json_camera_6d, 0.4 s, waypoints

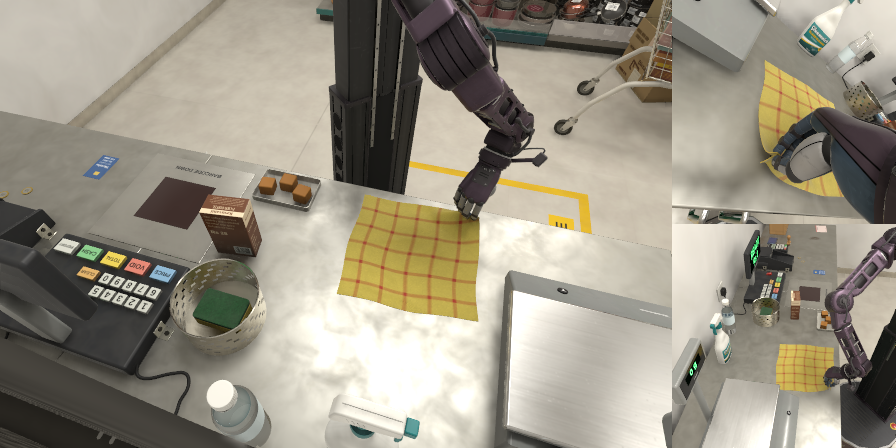R 308 -24 871, 4 61 80, -63 63 -45, 0, tips 13 36 102, 18 47 104, 4 47 104, -10 44 102, -23 45 92. Camera 717, -3 -62 -78
{"arm": {"position": [0.308, -0.024, 0.871], "rotation": [0.776, 0.481, -0.407, -0.629, 0.634, -0.450], "gripper": 0.000, "thumb": [0.013, 0.036, 0.102], "index": [0.018, 0.047, 0.104], "middle": [0.004, 0.047, 0.104], "ring": [-0.010, 0.044, 0.102], "little": [-0.023, 0.045, 0.092]}}

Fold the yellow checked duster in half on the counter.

{"arm": {"position": [0.305, -0.028, 0.843], "rotation": [0.777, 0.481, -0.407, -0.628, 0.634, -0.450], "gripper": 0.000, "thumb": [0.013, 0.041, 0.101], "index": [0.018, 0.042, 0.103], "middle": [0.004, 0.044, 0.104], "ring": [-0.010, 0.043, 0.102], "little": [-0.023, 0.044, 0.092]}}
